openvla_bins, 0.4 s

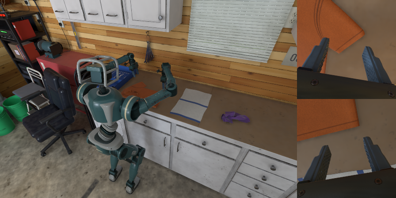R 157 -124 1527, 4 77 63, 48 -57 67, 55. L -132 -262 1716, 24 81 53, 47 -57 67, 56. Base. Camera 984, -5 -78 -63

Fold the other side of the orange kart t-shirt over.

120 150 162 127 128 128 78 153 155 152 119 138 113 81 128 128 128
